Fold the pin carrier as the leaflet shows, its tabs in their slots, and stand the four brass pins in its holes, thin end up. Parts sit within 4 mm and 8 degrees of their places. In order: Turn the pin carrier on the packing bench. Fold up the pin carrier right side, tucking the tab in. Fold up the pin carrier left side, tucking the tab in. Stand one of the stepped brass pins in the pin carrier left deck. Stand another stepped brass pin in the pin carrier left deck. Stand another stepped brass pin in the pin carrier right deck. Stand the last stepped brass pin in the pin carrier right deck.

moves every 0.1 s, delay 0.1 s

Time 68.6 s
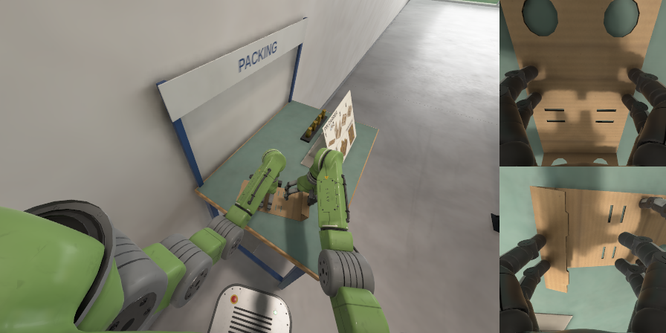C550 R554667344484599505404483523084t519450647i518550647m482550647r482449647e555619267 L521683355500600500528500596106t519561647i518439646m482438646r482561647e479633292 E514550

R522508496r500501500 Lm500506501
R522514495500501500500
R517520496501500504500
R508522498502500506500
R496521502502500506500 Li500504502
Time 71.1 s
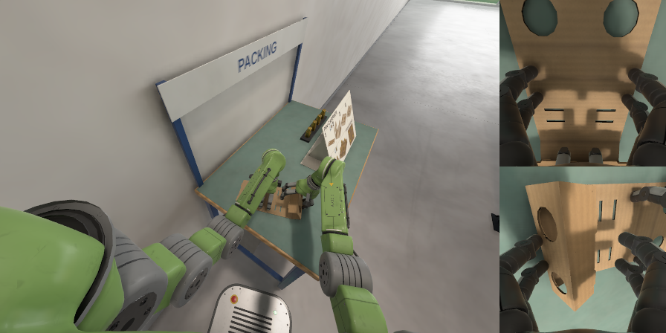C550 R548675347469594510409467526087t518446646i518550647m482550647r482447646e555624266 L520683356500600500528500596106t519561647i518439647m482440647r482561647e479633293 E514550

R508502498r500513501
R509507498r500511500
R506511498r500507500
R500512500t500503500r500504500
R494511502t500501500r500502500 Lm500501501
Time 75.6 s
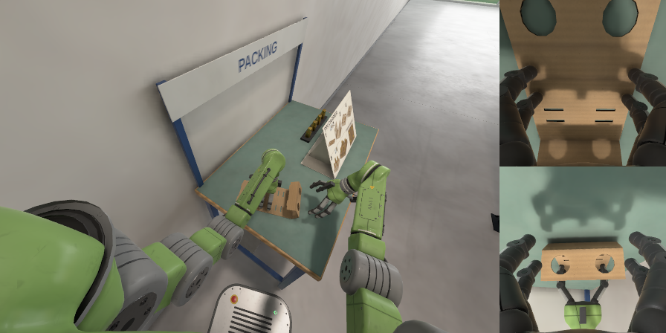C550 R569668341454588512473500404110t518437647i518563647m482564647r482436647e566617263 L521683355501600500528500596106t519561647i518439646m482439647r482561647e479633292 E514550

hold
Li500505502
R497501501
R493502503
R487503504
R482503505500500499500 Li500506501
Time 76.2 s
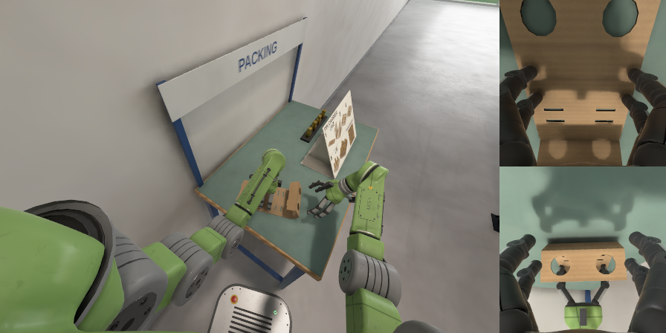C550 R568669341454588513473500404110t518437647i518563647m482564647r482436647e565617263 L521683355500600500528500596106t519561647i518439647m482439647r482561647e479633292 E514550

R481504505
R486504505
R490503504e497507501
R493502502e498507501
R493502502e498506500 Le497504494
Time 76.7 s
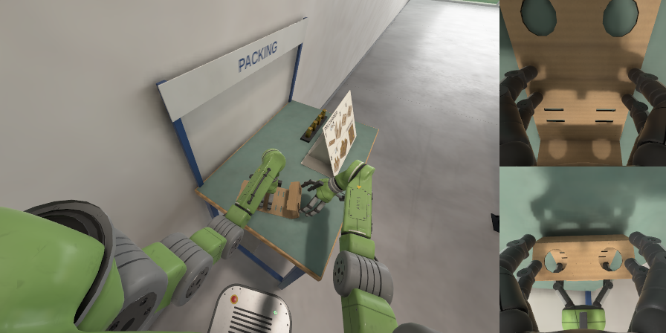C550 R560670344455589513473500404110t518437647i518563647m482564647r482436647e562619264 L521682355501600500528500596106t519561647i518439646m482439647r482561646e480633292 E514550

R491502503e497505501
R489504503e497508501 Le497504494
R489505503m500499500e497510500 Li500506502
R490505503e497510501 Le497503493
R490507503e497510501
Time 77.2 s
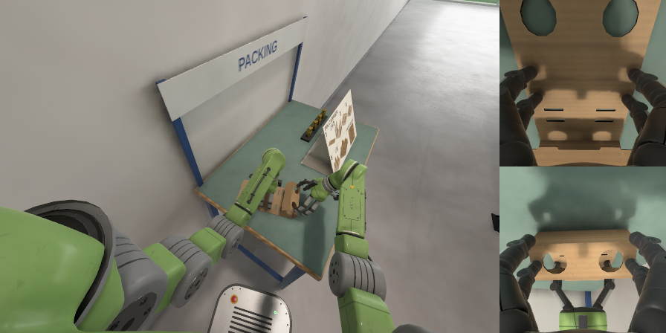C550 R555671345455588512473500404110t518437647i518563647m482564647r482436647e560623264 L521682355501600500528500596106t519561647i518439646m482439647r482561646e479632292 E514550

R492507503e497509500 Lm500497500e497505494
R494506502e498509500 Li500507502e497505494
R497504501m500499500
Rm500498500
hold
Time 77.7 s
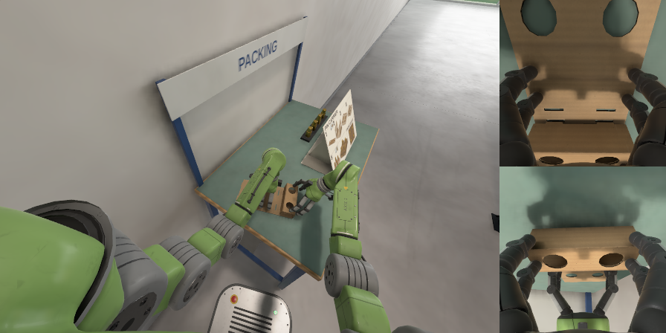C550 R552674346455588513473500404110t518437647i518563647m482564647r482436647e560626264 L521682355500600500528500596106t519561647i518439647m482439647r482561646e480632292 E514550

Rr500501500
Li500507501
R500502501r500501499
R500503501
R500505500r500501500 Lr500502501
R499506500r500501500e500506500 Le497504494
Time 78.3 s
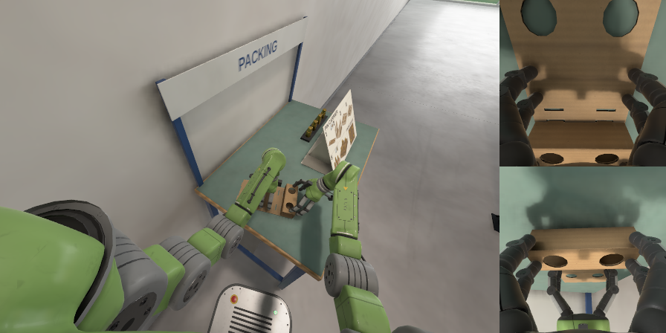C550 R552674346455588513473500404110t518437647i518563647m482564646r482436646e560626265 L521682355500600500528500596106t519561647i518439646m482440647r482561646e479632292 E514550

hold
R499505500m500497501 Lm500496499
R498506501r500502501
R497506501 Lr500501500
R496507501 Li500506502
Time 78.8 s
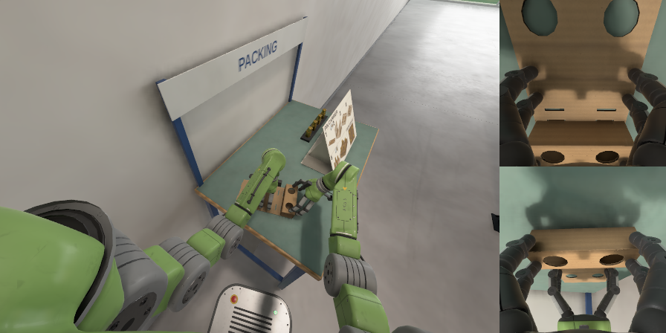C550 R551674347455588513473500404110t518437647i518563647m482564646r482436646e560628265 L521682356500600501528499596105t519561647i518440646m482437646r482562647e479632292 E514550

R495508501e498507499 Lm500499500e498503495
R495509501m500496502e498507499 Lm500502500
Re498504499 Lm500503501r500499500
R497507500m500495502r500502502 Li500505502
R497504500
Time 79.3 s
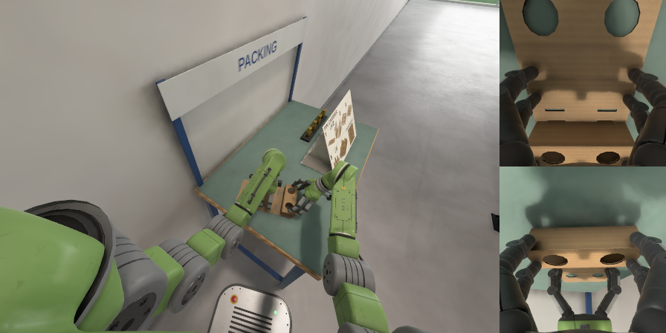C550 R550674347454588513473500404111t518437647i518563647m482565646r482436646e559629266 L521682356499600500528500596105t519561647i518440646m482437646r482562646e479632292 E514550

R498501500m500495502 Li500504503r500498501
R499500500i500501499m500495502r500503501 Lm500503501
R499499500
Rm500495501 Lm500503501
Rr500501500 Lm500503500r500499501
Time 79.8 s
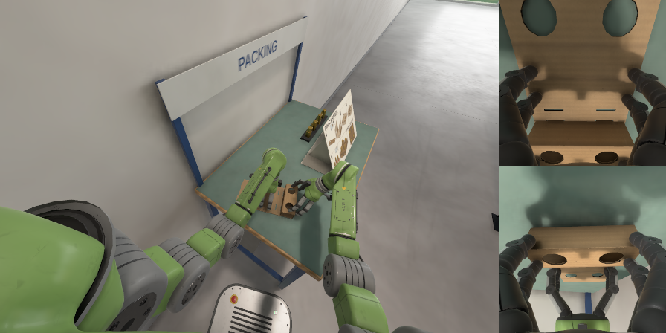C550 R550674346455588513473500404110t518437647i518563646m482562648r482438647e559629265 L521682355500600500528500596106t519561647i518439647m482438647r482561646e479631292 E514550

Rm500498500r500499499
Lm500503500
Rm500500499r500498499 L497511495i500505501
Rm500501499 L497506495
L497500496500498500500t500499500i500501500m500502500r500497500
Rm500502500 L496492498500494499500t500494501i500506501m500508501r500490501
R499499499i500500501m500502500 L494487499501490499500t500487501i500516501m500519501r500479502
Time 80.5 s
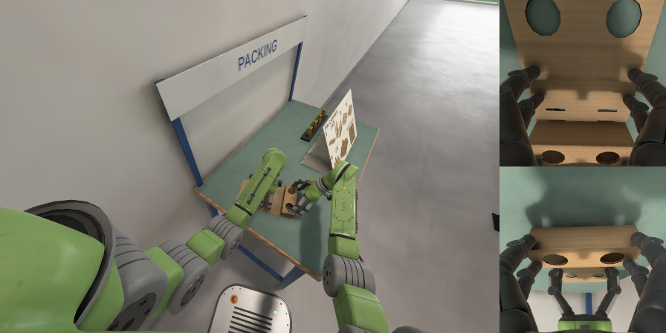C550 R550674345455588512473500404111t518437647i518564646m482561647r482437647e559629264 L520681353499600499526501597103t519560647i518442647m482442647r482561647e479631290 E514550

R499498498500500498500m500502500 L493488500501486498500t500476500i500532499m500534498r500466499
R499497498499500497500i500499501 L490493500500484498500t500478499i500531498m500531497r500468498
R499496499499500495500i500499500 L488496502499484499500t500507499i500491498m500489499r500509499
R500496500498500494500 L488497503499484499500t500512500i500482499m500480501r500519500
R500496500498500493500 L488497503499485499500t500512500m500478501
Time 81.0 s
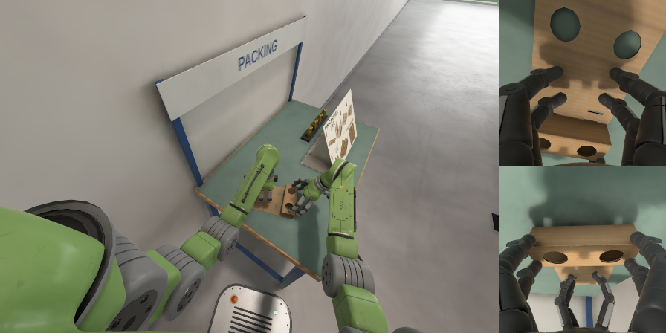C550 R551672345461591511473500404111t518437647i518563647m482563647r482437646e558628264 L515677355503600500495500600075t519549647i518457648m482458647r482542648e476631290 E514550

R500495500498500492500 L488497502499485499500t500499499i500495499m500494499r500505499
R499494499498500492500 L487497502499485499500r500500499
R498495498498500493500 L487497502499486499500t500495500i500505500m500504500r500496500
R498496499498500493500 L488497502499485499500t500495500i500506500m500505500r500495500
R497498500498500493500 L488497502499485499500t500488499i500516499m500516499r500485499
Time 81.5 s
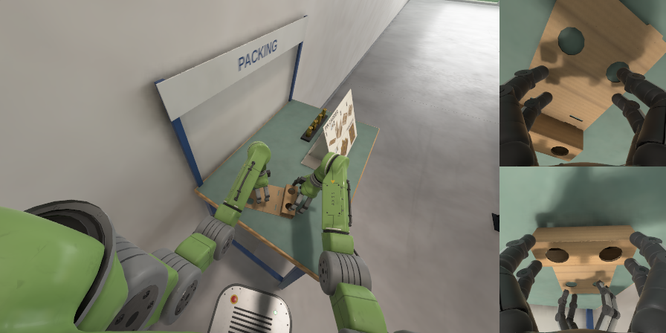C550 R551670345474596507473500404111t518437647i518563647m482563647r482437646e555625266 L509675356505600499467503594075t519546647i518454647m482454647r482546647e472631290 E514550

R494498501498500492500 L488497503499485499500t500498499i500503498m500504498r500496498
R493499501498500492500 L487497503499485499500t500497495i500503494m500504494r500496494
R493499501498500493500 L488496502499485499500t500499499i500502499m500502499r500497499
R492499501498500493500m500501500 L488497502498485499500t500489498i500515498m500514498r500486498
R492499501498500493500 L488497502498485499500t500498496i500502495m500501495r500499495
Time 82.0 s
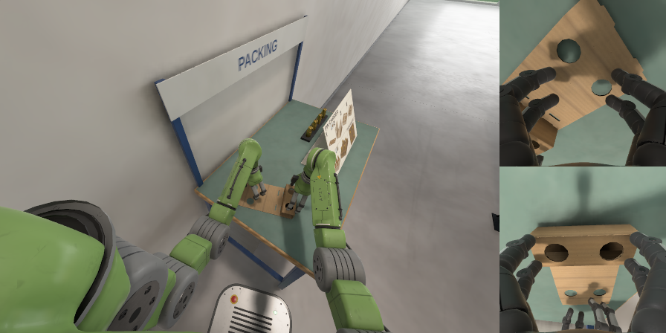C550 R548670346488599503473500404111t518437647i518563647m482563647r482437646e552623268 L502674358508600498442506581057t518537644i518464644m482464644r482535644e469630290 E514550

R492500501498500493500 L488497502498485499500t500499493i500499493m500499493r500501493
R492500501498500492500 L488496502499485499500i500494494m500495494r500506494
R493500501498500493500 L488497502499485499500t500500495i500499493m500499493r500501493
R494501501498500493500 L488497502498486499500t500499497i500503493m500503493r500497493
R496503500499499495500 L488497502498486500500t500493494i500504495m500504495
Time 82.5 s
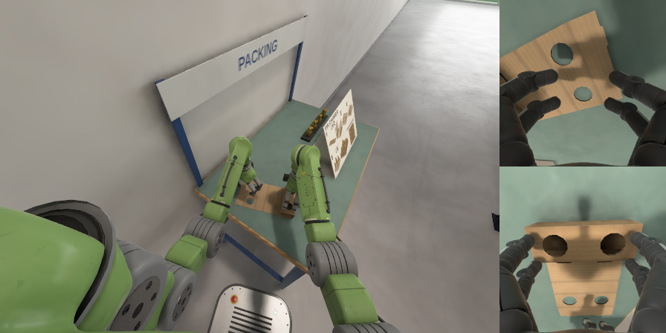C550 R544670347502600499472500404111t518437647i518563647m482564647r482437646e547621272 L496672360510599497422510561053t518535636i518467633m482467633r482534633e466628290 E514550

R498503500 L488497503498485500500t500493495i500504497m500504497r500496497
R499504498500500499500 L490497502498486499500t500492496i500504499m500504499r500495499
R500504498 L492497501499489499500i500505500m500504500r500495500
R500504499 L494498500499490500500t500496500i500505500m500505500r500495500
R500505499 L494498500499490500500t500501500i500504500m500504500r500496500
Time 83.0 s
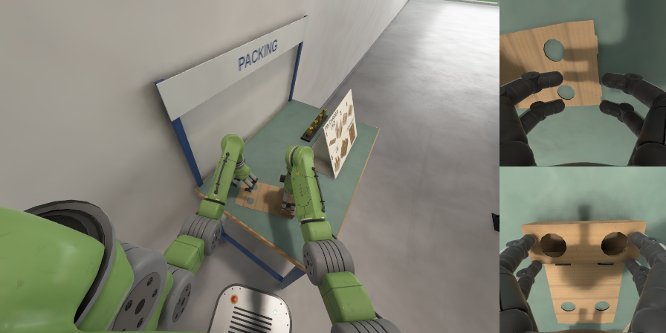C550 R544672348504600499473500404111t518437647i518563647m482565647r482437646e547621272 L491671361512599497409512540037t518526631i518473631m482472631r482527631e464627291 E514550

R500508498m500499500r500499500 L494500501498491500500t500496500i500505500m500505500r500495500
R500512498 L494504502498491499500t500496498i500506497m500506497r500494497
R500514498 L495506502499492499500t500499500i500502500m500502500r500498500
Rm500497501 L497508501i500503499m500503499r500498499
L499507501t500496498i500510497m500510497r500490497
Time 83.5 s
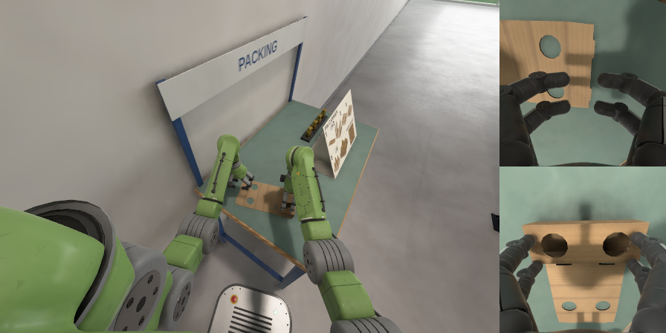C550 R544672349503600500473501404111t518437647i518564646m482566645r482438646e547622274 L488673363514599496405514526030t518524630i518478630m482478630r482522630e463627292 E514550

Rm500496502r500497501 Lt500499500i500500501m500500501r500500501
Rm500495502
Ri500499501 Lt500501502
Rm500494502r500496500 Li500497501r500503501
Rm500494502r500495500
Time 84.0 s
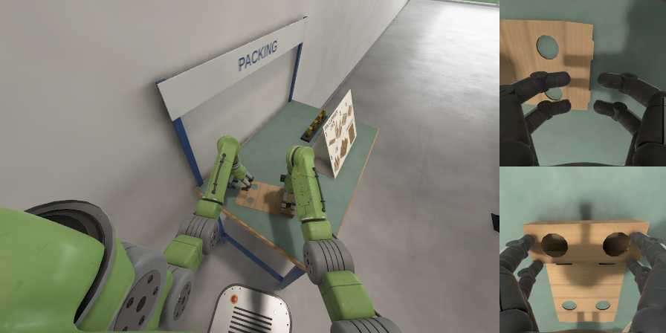C550 R544672349503600500473501404111t518437647i518564646m482566646r482438647e547622274 L488674363513599497405514527028t518522631i518478631m482478631r482522631e463628292 E514550

Rm500493503
Ri500499501 L501501502
Rr500495499 L501502503
Rm500492503r500495499 L501501502
Rm500492502
Rr500495499
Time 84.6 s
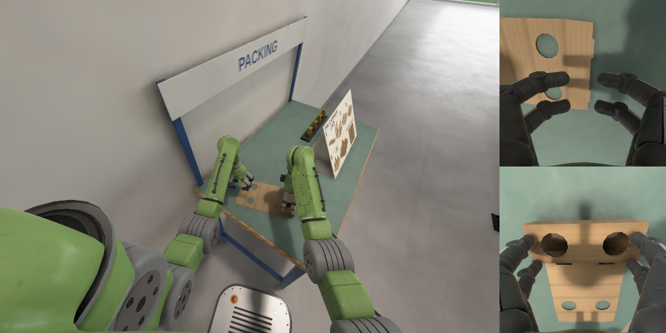C550 R544672349503600500474501404111t518437647i518564647m482566646r482437647e547622274 L488674364513599497405514527028t518522631i518478631m482478631r482522631e463627293 E514550

R500514497499501499500i500499500m500491502 L500501501
Rm500491502r500495499 L500507501
Rm500491502 L500514501
Rm500491502 L500518502
Rm500490502r500496499 L500519502
L501518501500500501500
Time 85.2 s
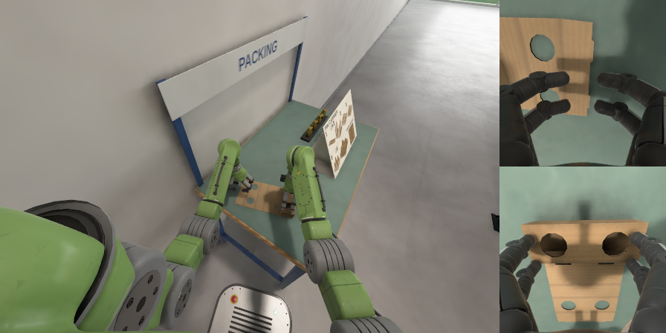C550 R544672349502600500473500404111t518437647i518564647m482565646r482436647e547622274 L488680364513599496405514527028t518522631i518478631m482478631r482522631e463630292 E514550

L503517500500500502500
L506512499501500502500
Rm500489503 L508507499501500502500
L508503499501500502500
L507503498
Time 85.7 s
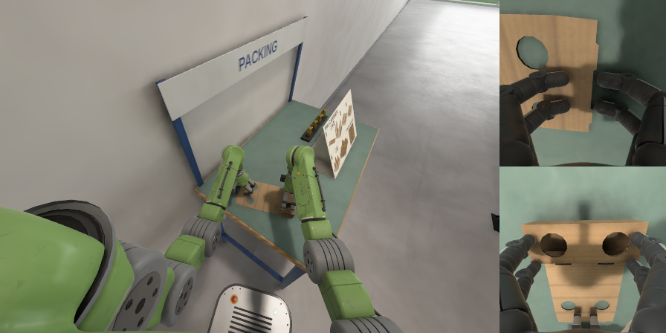C550 R544672349503600499473500404111t518437647i518564647m482565646r482436646e547621274 L490686364510599497404511527028t518522631i518478631m482478631r482522630e465631292 E514550

Rm500488503r500497500 L504502499500500499500
L503502500499500497500
L502501500498500493500t500499500
L502500500497500489500
Rm500487503 L501500500496500486500
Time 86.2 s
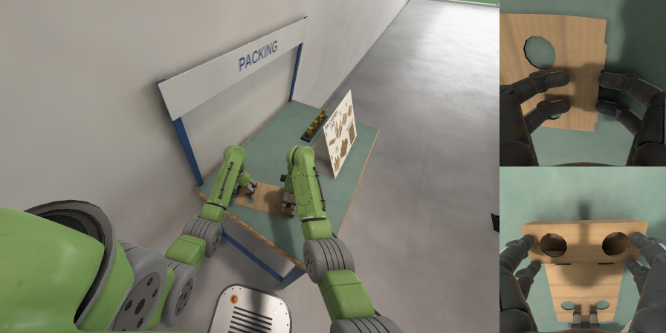C550 R544672349502600499473500404111t518436647i518563647m482565646r482435646e547621274 L492686363514599497405514527030t518524631i518478631m482478631r482524631e464631292 E514550

L502500500495500485500t500498500r500498500
Ri500501500 L502499500496500488500t500497500
Rr500498501 L503499499498500493500
Rm500487503 L504499499t500496499r500497499
Rm500486503 L504498499499500498500r500496499
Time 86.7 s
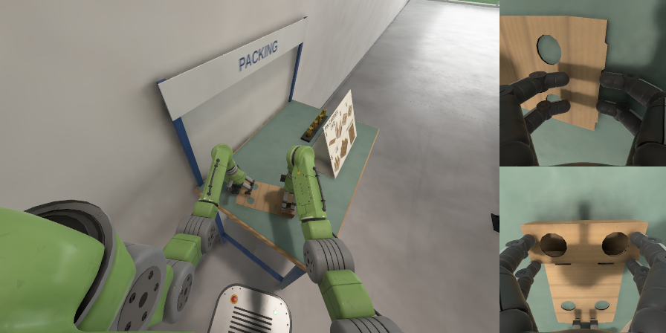C550 R544672349503600499473500404111t518436647i518563647m482565646r482435646e548621274 L492684363533594491409534526031t518525631i518478631m482478631r482525632e461630293 E514550

Rr500498500 L505495499t500495498
L506494499t500494498r500495498
Rm500485503 L507494499
L508495498t500493498r500494498
L510496498500500500500r500494498
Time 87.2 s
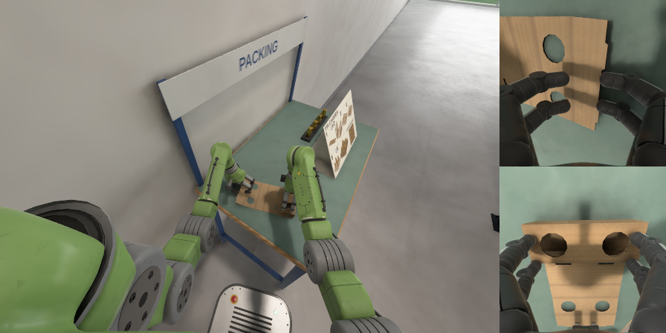C550 R544672349503600500473500404111t518436647i518564647m482565646r482436647e548622274 L493681363534594491410535525031t518525631i518478631m482478631r482525631e461629293 E514550

L512497497500500501500t500492497
Rm500484503 L513498497500500501500r500493497
Rr500499500 L514499496500500501500t500491497r500492497
L516499496500500501500t500493498r500494498
Rm500484503 L515500496500500501500t500496499i500504499m500504499
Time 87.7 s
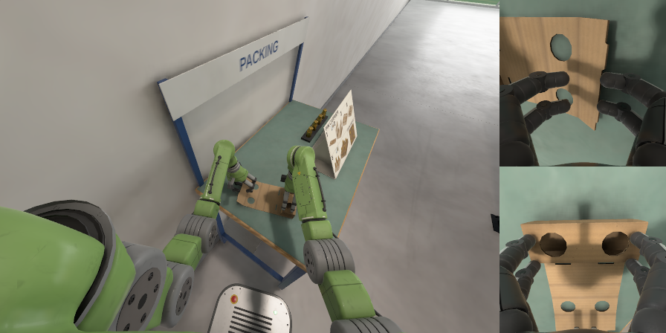C550 R545672349503600499473500404111t518436647i518564647m482565646r482435646e548622274 L495678362531595492409532526031t518525630i518478631m482478631r482525630e463629293 E514550

Rr500501501 L502498501t500503501i500499500m500499500r500502501
L492498503i500499500m500499500
L488501504500500501500t500502501
L487504504501500504500
Rr500502501 L489508504501500506500
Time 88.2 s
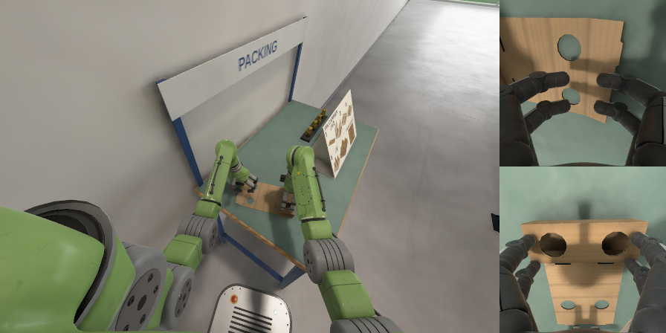C550 R544672349502600499474500404112t518436647i518564647m482565646r482435646e548622274 L494678362528596492408529526028t518522630i518478630m482478631r482522630e462629293 E514550

L491511504502500508500
Rm500483504 L494509503502500506500
Rr500503501
hold
Rr500503501
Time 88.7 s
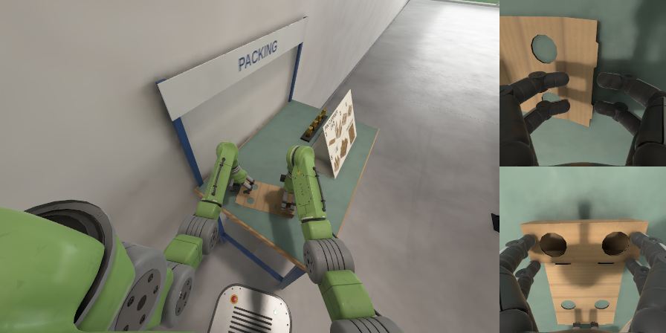C550 R544672349502600499474500404112t518437647i518564647m482565647r482435646e547621274 L490682363520598495406521527028t518522630i518478630m482478631r482522630e462629292 E514550

Rm500482503r500503501
Rt500499500 L501506501501500503500
L501513500501500507500
Rr500504501 L504512499501500505500
Rt500500499m500482503 L507507499500500500500
Rm500481503 L506501499499500495500
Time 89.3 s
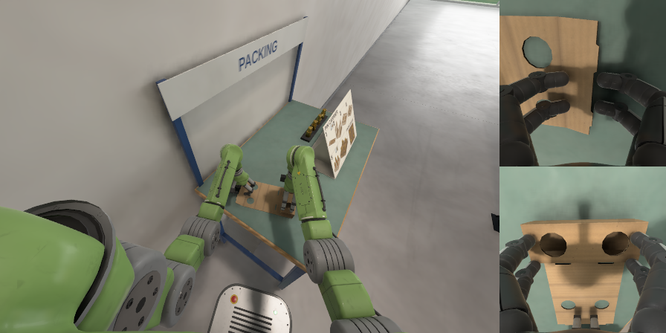C550 R544672349502600499473500404112t518436647i518564647m482565646r482435646e547621274 L491686363514599496405515527028t518522630i518478630m482478631r482522630e464631292 E514550

L504496500497500490500
Ri500499500r500505502 L503494500497500489500r500499500
L503493500498500491500
Rt500500501 L505494499499500496500
Rm500480503r500506502 L507496499500500502500r500498500
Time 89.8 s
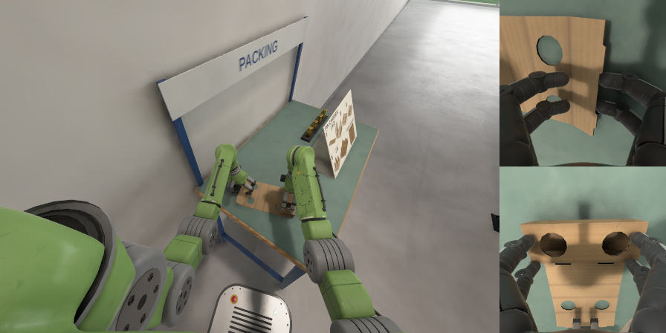C550 R544672349502600499473500404112t518436646i518564647m482565646r482435646e548621274 L493683363528596492408529526030t518524631i518478630m482477631r482524631e462630292 E514550

L509500498501500507500t500498500r500497500
L510503498503500511500t500498500
Rr500507502 L508506499504500514500
L506509499504500517500
L504509499505500518500
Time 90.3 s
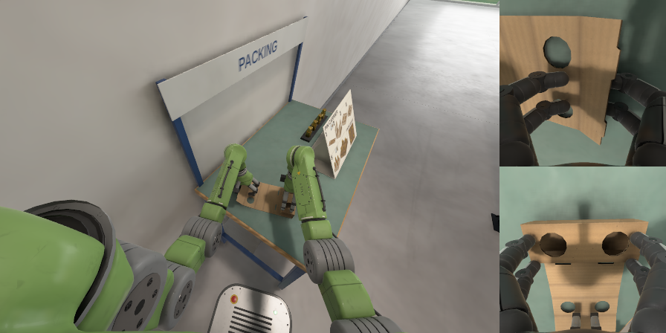C550 R544672349502600499473500404112t518436647i518564647m482565646r482435646e547621274 L496684362514599496405514527029t518522631i518478630m482477631r482522631e466630291 E514550

Rm500479503 L503508500505500517500
Rr500508502 L504506499504500515500
Rt500500499 L506503499503500513500t500498498
Rr500509503 L508502498503500511500i500497503m500497503r500497498
L509502498503500510500
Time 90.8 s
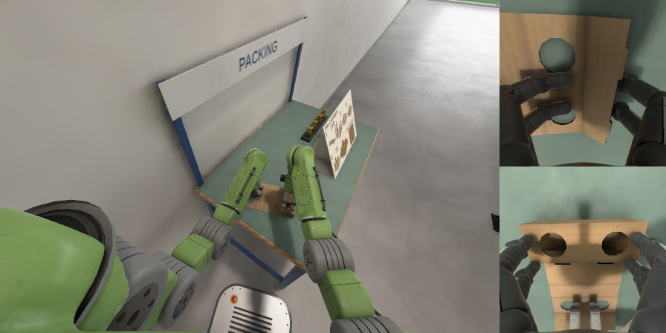C550 R544672349502600499473500404112t518436646i518564647m482564646r482435646e548622274 L497686362483598505405482527027t518524632i518481628m482481628r482524632e474630291 E514550

L511502497502500508500i500494504m500494504r500496497
Rt500500501r500510503 L512502497501500505500t500496497i500493504m500494504
Rm500479504 L513502497i500493504m500493504r500495497
L513503497499500500500t500495498i500493504
Rm500478504 L513503497498500496500r500495498
